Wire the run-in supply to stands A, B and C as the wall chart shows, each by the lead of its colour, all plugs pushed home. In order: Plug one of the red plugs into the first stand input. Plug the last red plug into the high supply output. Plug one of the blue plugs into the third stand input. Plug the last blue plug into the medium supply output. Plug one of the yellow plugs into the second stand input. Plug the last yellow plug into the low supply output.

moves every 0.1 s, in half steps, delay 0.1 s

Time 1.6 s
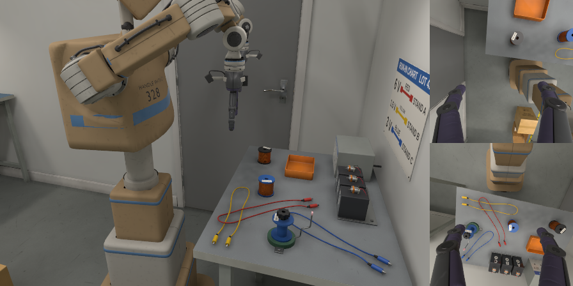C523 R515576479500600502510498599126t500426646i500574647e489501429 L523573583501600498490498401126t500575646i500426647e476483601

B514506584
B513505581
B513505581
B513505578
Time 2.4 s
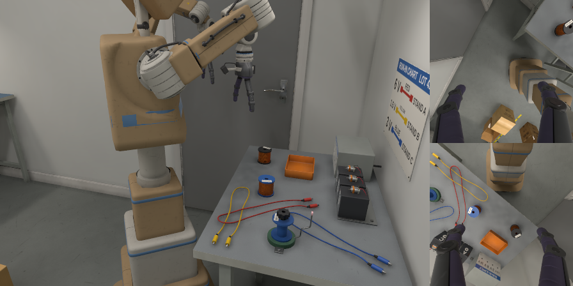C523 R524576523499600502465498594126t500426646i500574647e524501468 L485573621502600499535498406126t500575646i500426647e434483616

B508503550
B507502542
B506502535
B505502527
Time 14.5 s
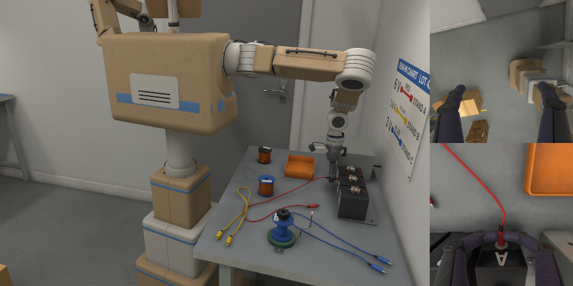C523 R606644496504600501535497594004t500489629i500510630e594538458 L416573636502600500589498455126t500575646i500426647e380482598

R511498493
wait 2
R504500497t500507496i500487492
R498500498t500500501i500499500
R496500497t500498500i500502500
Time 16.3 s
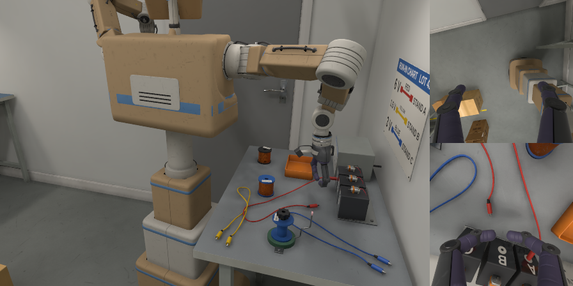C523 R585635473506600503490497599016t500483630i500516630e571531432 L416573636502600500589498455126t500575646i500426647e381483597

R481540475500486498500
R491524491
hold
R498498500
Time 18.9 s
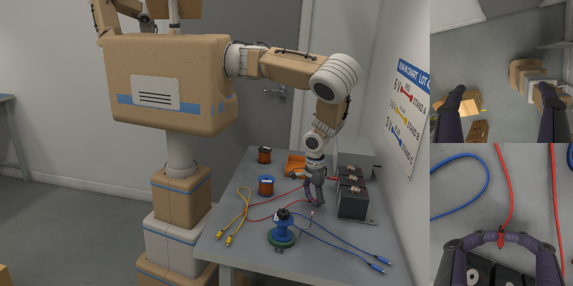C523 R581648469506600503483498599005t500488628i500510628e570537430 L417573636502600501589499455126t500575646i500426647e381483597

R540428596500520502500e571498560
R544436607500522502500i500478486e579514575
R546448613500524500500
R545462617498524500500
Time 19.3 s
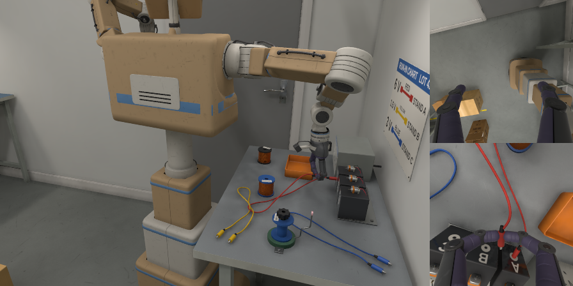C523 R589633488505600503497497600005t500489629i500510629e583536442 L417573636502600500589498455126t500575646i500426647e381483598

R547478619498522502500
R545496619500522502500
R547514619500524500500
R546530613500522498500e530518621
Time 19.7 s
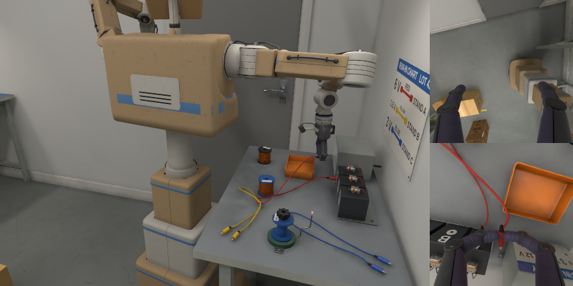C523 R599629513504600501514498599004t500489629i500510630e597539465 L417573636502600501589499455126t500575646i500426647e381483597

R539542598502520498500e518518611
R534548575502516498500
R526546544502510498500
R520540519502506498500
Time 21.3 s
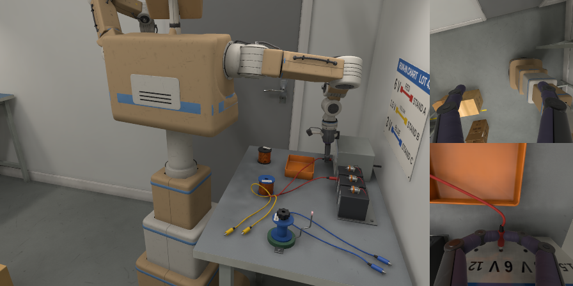C523 R615644536505600501532497595004t500489629i500510630e601546492 L417573636502600500589498455126t500575646i500426647e380483597

R519496492
R521496491
R521498491
R517498492
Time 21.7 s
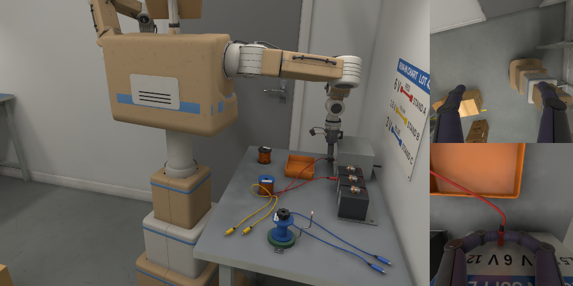C523 R617644536505600501532497595004t500489629i500510630e601546492 L416573636502600500589498455126t500575646i500426647e380483597

hold
hold
R505500495t500511493i500483488
R499500496t500504498i500493497
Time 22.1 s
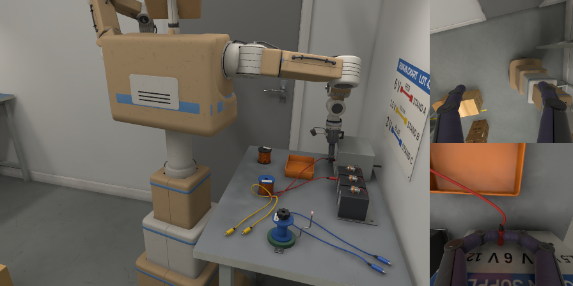C523 R618644536505600501531497595004t500489629i500510630e601546492 L416573636502600500589498455126t500575646i500426647e380483597

R496500497t500499500i500501500
R496496497t500497500i500503500
R496486497t500495500i500504500
R491474495
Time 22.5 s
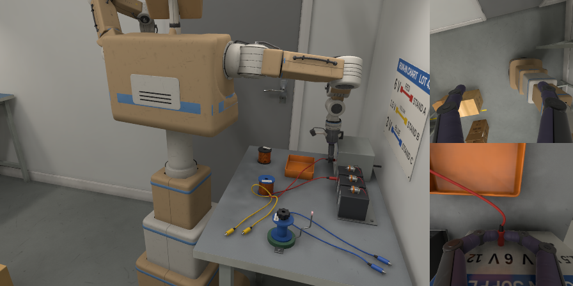C523 R618644535505600501532497595008t500487629i500512630e601546492 L417573636502600500589498455126t500575646i500426647e380483597

R477458479t500498500i500503500
R463448457500502500500
R453452425500504500500
R446464402500506500500t500500501
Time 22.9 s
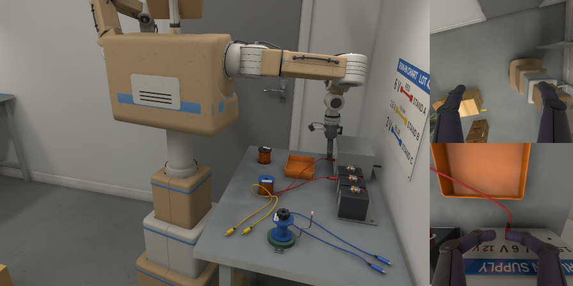C523 R614636531506600501532497595015t500484629i500515630e601543484 L417573636502600500589498455126t500575646i500426647e380483597

R444472386498508502500
R447478384498508502500
R445482380498508502500e450482390
R450486378500508500500e436484387
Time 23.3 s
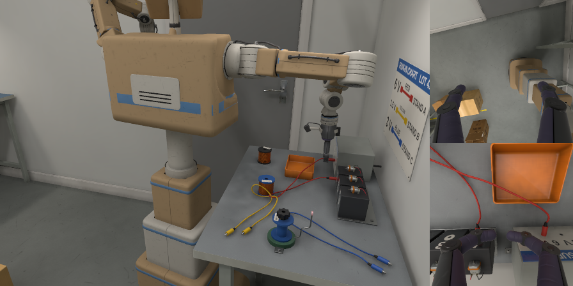C523 R604631512506600501537497593016t500484630i500516630e596539462 L417573636502600500589498455126t500575646i500426647e380483597

R452488377500508502500e423476393
R455488379500510502500e412466402
R462490376498510500500
R468490375498510500500
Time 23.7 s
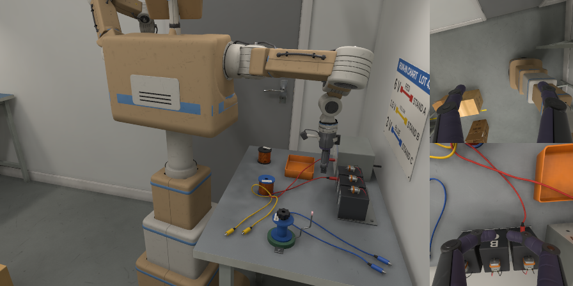C523 R593628483506600501543497590016t500484630i500516630e579533438 L417573636502600500589498455126t500575646i500426647e381483597

R472490373498512500500e384474432
R481492372500514500500
R491498372500514500500e413468470
R505504374500516500500e453460492
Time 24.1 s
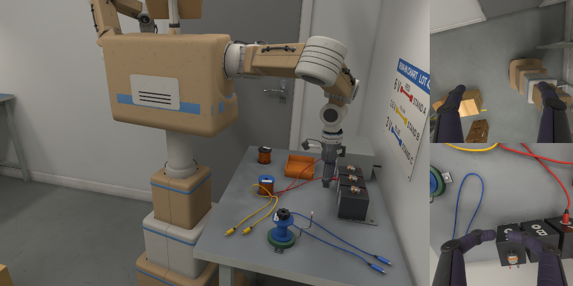C523 R588627456506600500551497586016t500484630i500516630e555527423 L417573636502600500589498455126t500575646i500426647e381483598

R523510374498518500500
R538514378498520498500
R549524385498522498500
R556532396498522498500
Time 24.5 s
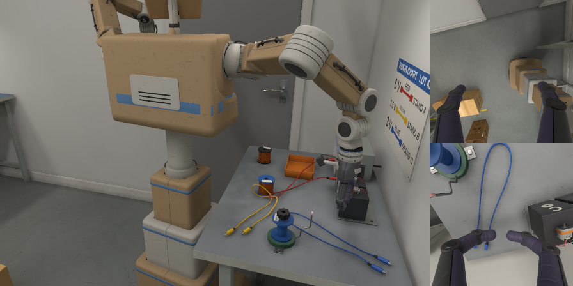C523 R592629429506600499561497579016t500484630i500516630e549523422 L416573636502600500589498455126t500575646i500426647e381483598

R560540411498520500500
R558544429498518500500
R545544451498512498500
R528540471496508497500
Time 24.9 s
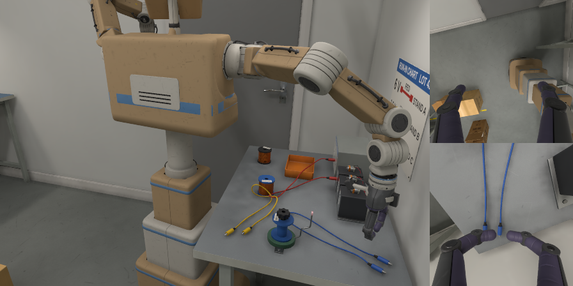C523 R605638409506600498572497569016t500484630i500516630e560533425 L417573636502600500589498455126t500575646i500426647e381483598

R514526488
hold
hold
hold
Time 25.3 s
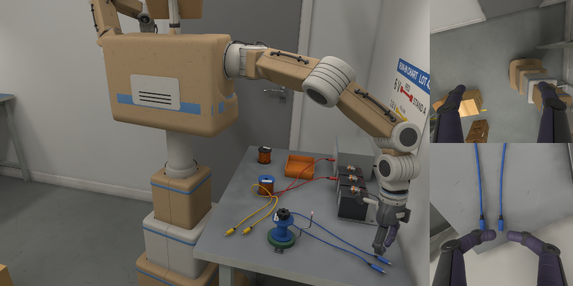C523 R609643405506600497575497566016t500484630i500516630e565539427 L417573636502600500589498455126t500575646i500426647e381483598

hold
hold
hold
hold
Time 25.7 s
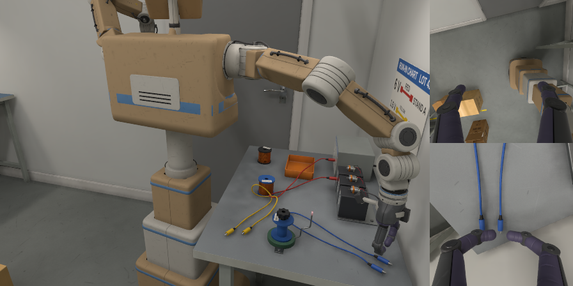C523 R609644405507600496575497566016t500484630i500516630e565539427 L417573636502600501589498455126t500575646i500426647e381483598

R498496502
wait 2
R498498500
R498508500t500497500i500503501
R498526500500498500500
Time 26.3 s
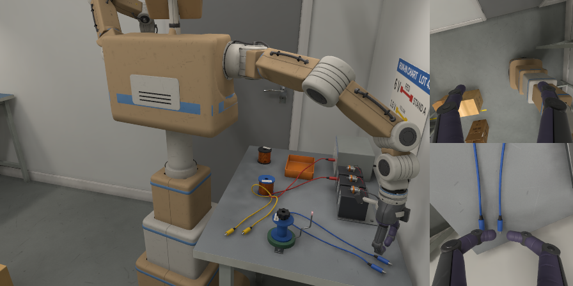C523 R609644406507600496575497566016t500484630i500516630e565539427 L417573636502600501589498455126t500575646i500426647e381483598

R498534500500496500500i500502500
R498532500e505540505
R500524502500498500500e503538504
R501512504e503524504
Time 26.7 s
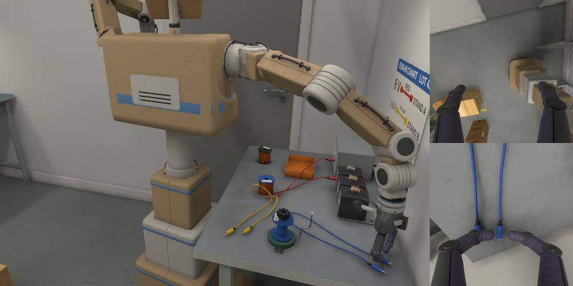C523 R609649406506600497574498568021t500481630i500518631e566546429 L417573636502600500589498455126t500575646i500426647e381483598

R505506505e505514507
R507508507e511516508
R505508507e507514507
Re506508503
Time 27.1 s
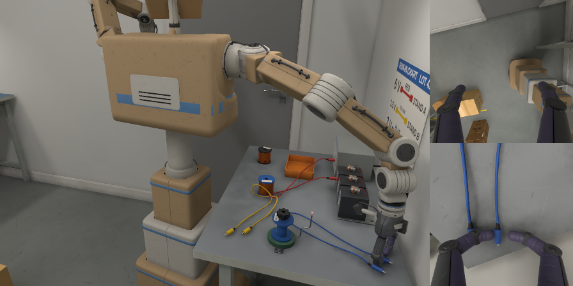C523 R610653407506600497573497568021t500481630i500518630e567550430 L417573636502600500589498455126t500575646i500426647e381483598

hold
Ri500501501
hold
Rt500506501i500496501
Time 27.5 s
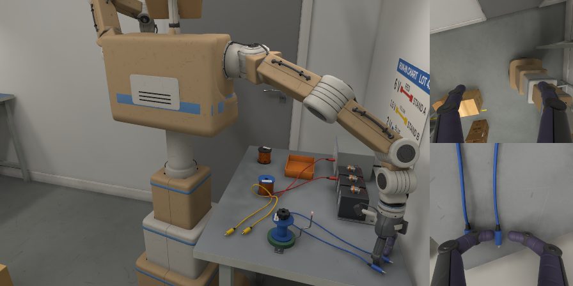C523 R610654407506600497573498568020t500481630i500518630e567551430 L417573636502600501589498455126t500575646i500426647e381483598

Rt500505501
Ri500495500
Rt500503500i500495500
Ri500495500
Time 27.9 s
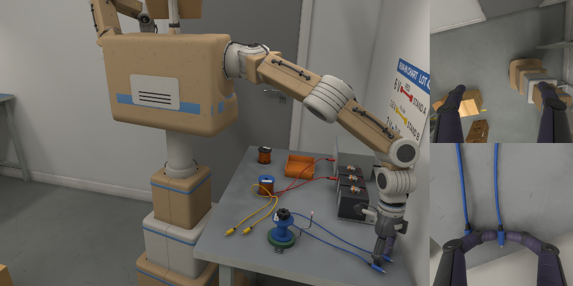C523 R611654407506600497573498568012t500486630i500514630e567551430 L417573636502600500589498455126t500575646i500426647e381483598

Rt500503500i500495500
Rt500503498i500492496
R496488503t500509493i500484489
R490466511500498500500t500514490i500478483e476474483
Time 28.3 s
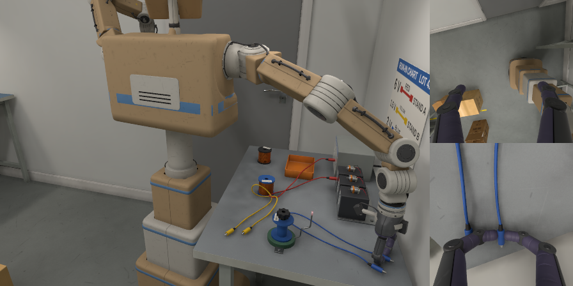C523 R611654407506600497573498568008t500487630i500512631e567551430 L417573636502600500589498455126t500575646i500426647e381483598

R477444525502494500500i500479485e458458470
R458432545502488500500t500514492i500478486
R445430561500482500500
R440434573502480500500
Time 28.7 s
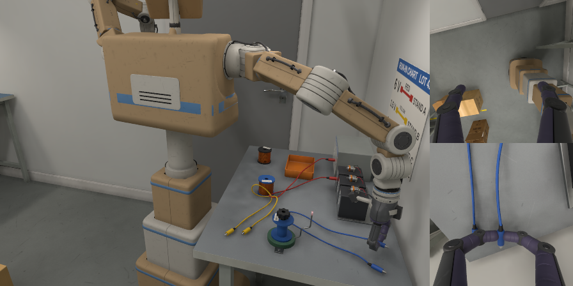C523 R606644413506600497570498571005t500488628i500510629e559542424 L417573636502600501589499455126t500575646i500426647e381483598

R439442579502480500500t500514491i500478485e453440486
R436452584502478502500e472430496
R435464594502476502500e493424507
R440480601504476503500e522434519
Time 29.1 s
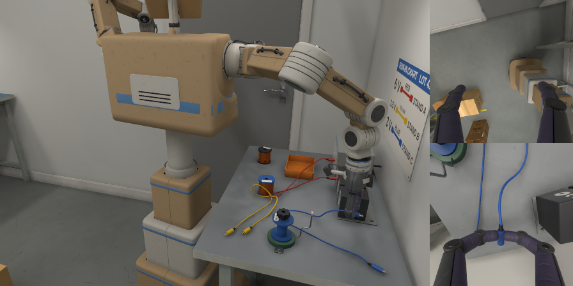C523 R594632429507600497558498581005t500488629i500510629e548529421 L417573636502600501589499455126t500575646i500426647e381483598

R454502607504476503500e553456527
R474526607504476503500e577500530
R496542592504478503500e579536529
R513550572504480503500e575550530
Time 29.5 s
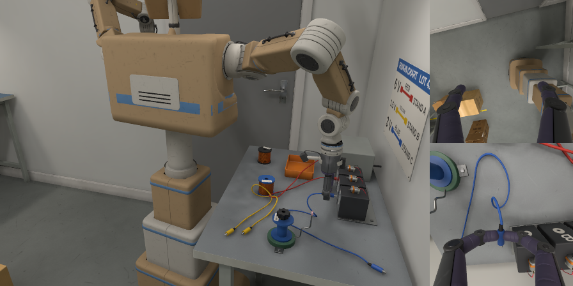C523 R585631448506600499545498589005t500488629i500510629e558521426 L416573636502600501589498455126t500575646i500426647e381483598

R520548545502486502500e557544526
R517540522
R511526506500498500500
R504510499
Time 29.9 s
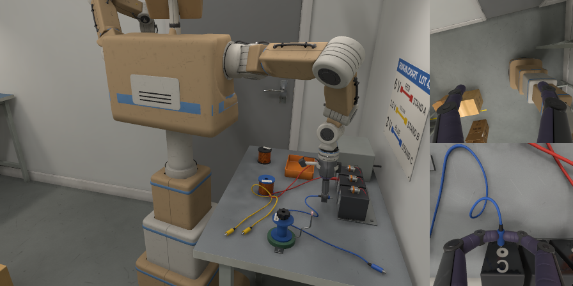C523 R588643462504600501534498594005t500488629i500510629e571530432 L417573636502600500589498455126t500575646i500426647e381483598

hold
hold
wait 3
R496498497
hold
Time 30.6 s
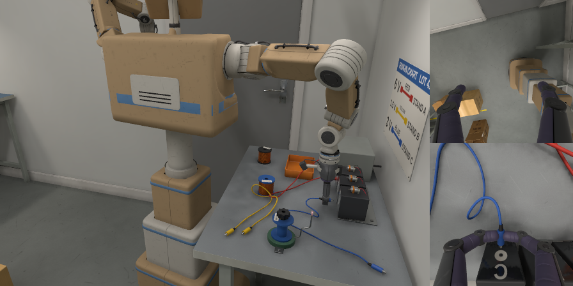C523 R589644462504600501533498594005t500488629i500510629e572531432 L417573636502600500589498455126t500575646i500426647e381483598

hold
R498496500
hold
R502496498
R509494495502498498500
R515494494
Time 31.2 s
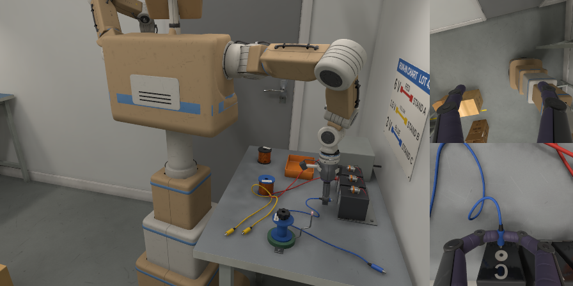C523 R589644462504600501533498594005t500488629i500510629e572531432 L417573636502600500589498455126t500575646i500426647e381483597

R517496492
R519498492
R519498494
R517496492
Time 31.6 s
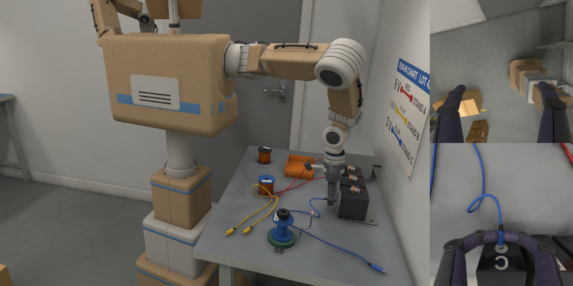C523 R593644461505600502532497595005t500489629i500510630e572530432 L417573636502600500589498455126t500575646i500426647e381483598

R519496492
R519498492
hold
hold
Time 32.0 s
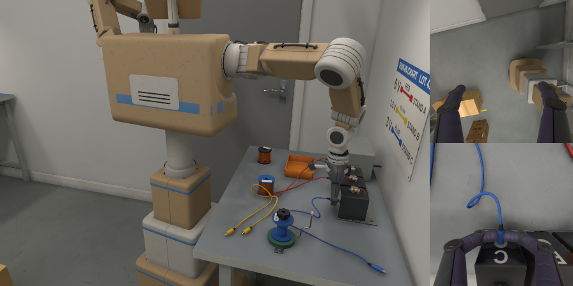C523 R595644461505600502532497595005t500489629i500510630e573530433 L416573636502600500589498455126t500575646i500426647e381483598

hold
R503498496t500510494i500482488
R498498498t500504498i500493497
R496498497t500499500i500501500
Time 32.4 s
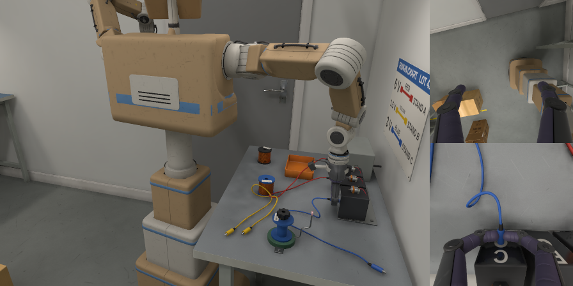C523 R595644461505600502532497595005t500488629i500510630e573530433 L416573636502600500589498455126t500575646i500426647e381483598

R496496497t500497500i500503500
R496486499t500496500i500504500
R492472499
R483452490500502500500t500499500i500503500
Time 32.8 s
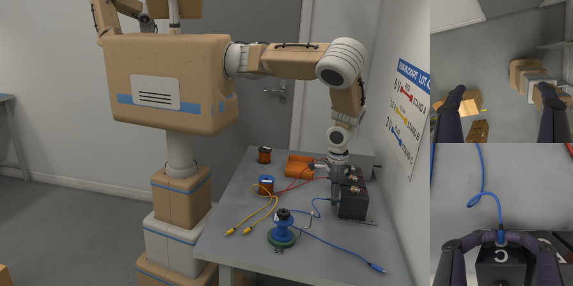C523 R595643461505600502532497595011t500485629i500513630e572530433 L417573636502600500589499455126t500575646i500426647e381483597

R475438473500506500500e451462475
R472436440500512500500t500500501e428456468
R474446410500518498500i500501500e413456468
R484464389498522498500e430458481
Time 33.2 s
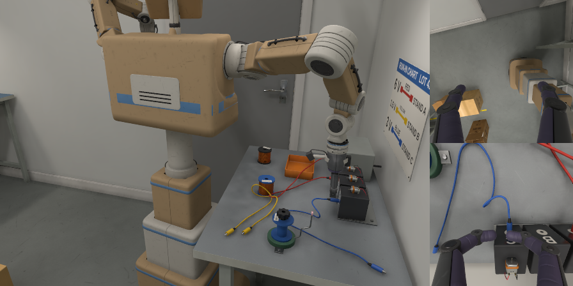C523 R591632454505600501537497593015t500484629i500515630e562522427 L417573636502600500589499455126t500575646i500426647e381483597

R499486383498524500500t500499500
R516504379500526500500
R527518385500528498500
R533526385498528498500
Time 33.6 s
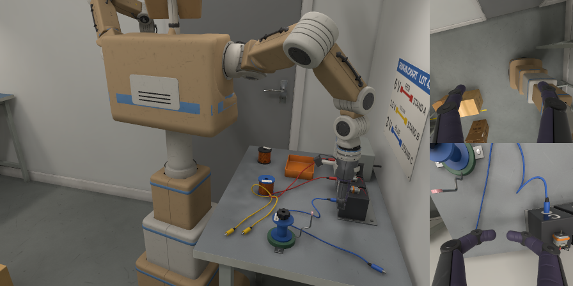C523 R591628430506600500553497585016t500483630i500516630e551517424 L416573636502600500589498455126t500575646i500426647e381483598

R537532390498526500500
R533538403498524500500
R527540419496520497500
R519540448496514497500
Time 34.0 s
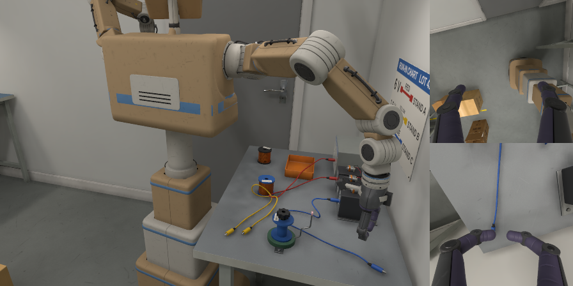C523 R598635406506600499568497573016t500483630i500516630e556527424 L417573636502600500589498455126t500575646i500426647e381483598

R510540471498508500500
R504524488498504500500
R500506498
hold
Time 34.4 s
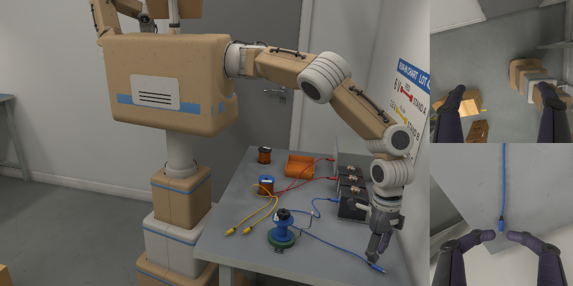C523 R601643398506600498573497568016t500483630i500516630e561537425 L417573636502600500589498455126t500575646i500426647e381483598

hold
R498524500498498500500t500498500i500503500
R498548498e503554504
R500550500e499560506
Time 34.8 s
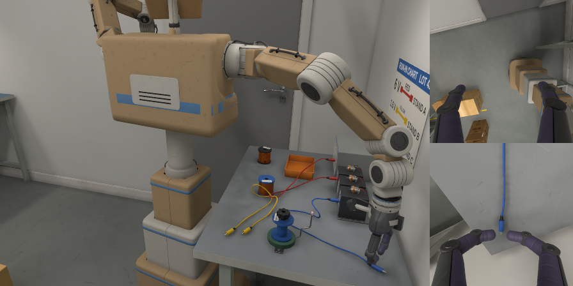C523 R601645398506600497573497568017t500482630i500516630e561539425 L417573636502600500589498455126t500575646i500426647e381483598

R498538502e497548506
R496518499
hold
R498500500
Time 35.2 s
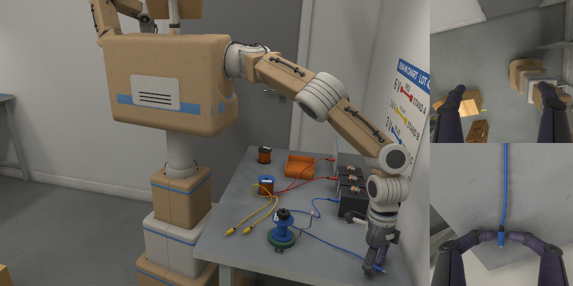C523 R601654398507600497573497569021t500481629i500519630e561548426 L417573636502600501589498455126t500575646i500426647e381483597

Ri500500501
Rt500505501i500496501
hold
Ri500496501
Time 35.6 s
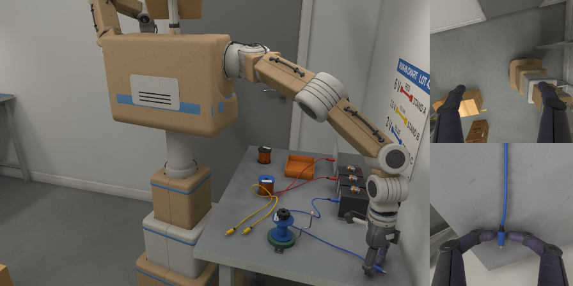C523 R601654398507600497573498569017t500484630i500517630e561549426 L417573636502600500589498455126t500575646i500426647e381483597

Rt500503500i500496500
Ri500496500
Rt500502500i500496500
Rt500500499i500497499
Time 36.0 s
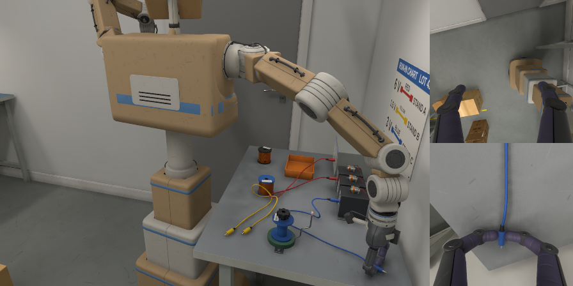C523 R601654398506600497573498569009t500487629i500513630e561549427 L417573636502600500589498455126t500575646i500426647e381483597

R498496502t500506496i500488493
R493474509500498500500t500512492i500480487
R485444522502496500500t500514491i500479485e469450478
R469428550504492503500t500515491i500479486
R455424579505486505500i500479487
